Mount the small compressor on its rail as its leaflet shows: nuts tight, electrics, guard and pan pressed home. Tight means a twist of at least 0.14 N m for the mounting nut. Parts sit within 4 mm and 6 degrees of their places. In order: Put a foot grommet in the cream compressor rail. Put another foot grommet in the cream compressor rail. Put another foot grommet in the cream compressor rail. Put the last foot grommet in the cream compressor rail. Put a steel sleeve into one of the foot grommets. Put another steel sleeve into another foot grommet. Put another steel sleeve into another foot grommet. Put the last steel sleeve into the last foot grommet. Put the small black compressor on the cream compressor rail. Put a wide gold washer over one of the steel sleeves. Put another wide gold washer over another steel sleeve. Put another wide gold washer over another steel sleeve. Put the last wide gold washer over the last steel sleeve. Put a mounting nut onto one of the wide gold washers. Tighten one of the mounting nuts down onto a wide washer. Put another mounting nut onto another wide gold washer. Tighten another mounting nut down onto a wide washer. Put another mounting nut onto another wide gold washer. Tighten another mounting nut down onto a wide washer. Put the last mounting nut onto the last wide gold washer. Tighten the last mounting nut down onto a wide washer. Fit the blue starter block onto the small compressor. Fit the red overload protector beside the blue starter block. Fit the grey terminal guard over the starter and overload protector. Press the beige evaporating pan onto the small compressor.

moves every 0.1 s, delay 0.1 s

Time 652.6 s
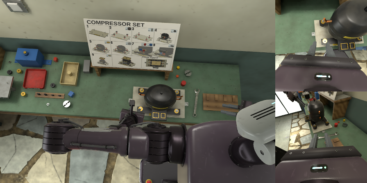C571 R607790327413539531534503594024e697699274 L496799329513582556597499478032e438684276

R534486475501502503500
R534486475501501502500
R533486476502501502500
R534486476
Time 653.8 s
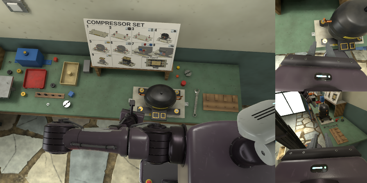C571 R654770294411538527529500596024e698663253 L496799329513582556597500478032e438684276

R517491487499497498500
R512494491500497498500
R505497495
hold
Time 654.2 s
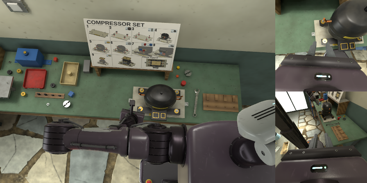C571 R660768290412540524526500597024e697659253 L496799329513582556597500478032e438684276

R499499498
hold
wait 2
R499500500
R498501500
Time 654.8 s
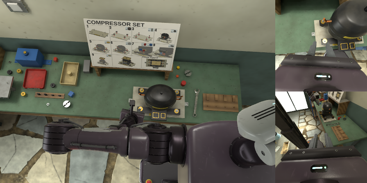C571 R660767290411540523526500597024e697659253 L496799329513582556597500478032e438684276

hold
hold
hold
B500502500
B500507500
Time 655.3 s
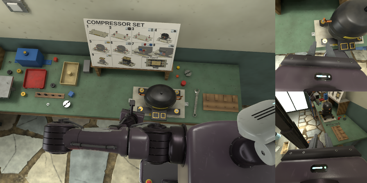C571 R659768290411540523526500597024e696659253 L496799329513582556597500478032e438684276

B500516500
B500525500
B499534500
B499541500
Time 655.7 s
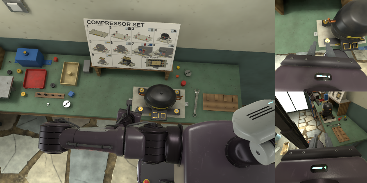C571 R652768291411540523526500597024e686659254 L489799329513582556597500478032e427684277

B499547501
B500552501
B500557500
B499560500
